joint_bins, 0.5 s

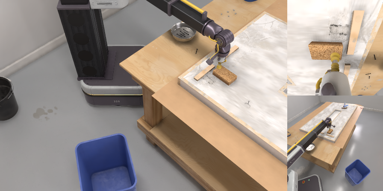R joints 47 90 198 203 0 -90 -106, 650 -646 919, 0 0 -100, -86 51 0, 40. Torso joints 605. Camera 378 -1790 2151, -6 61 -79, 100 4 -5

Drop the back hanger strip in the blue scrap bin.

136 123 107 107 128 133 120 255 128
